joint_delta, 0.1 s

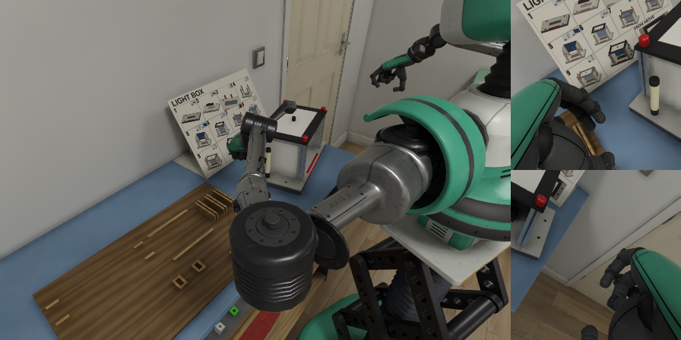R joints 95 84 -82 122 84 -64 20, 443 -277 1141, 0 0 -100, 94 35 0, 30, tips 16 16 107, 16 78 108, 7 43 74, -10 40 66, -21 39 60. L joints 88 106 -90 139 71 -47 54, 380 296 1081, 8 -32 -95, -99 -14 -4, 33, tips 15 -23 125, 23 -71 125, 6 -70 126, -10 -41 66, -21 -39 59. Torso joints 349. Base. Camera -204 629 1554, 69 -39 -60, -50 -87 -1

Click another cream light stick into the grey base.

R500499499500499500500501t500500500i500500499m500500500r500500500l501500499 L496573503476677522254501t500501500r500500500l500500499 B500500500
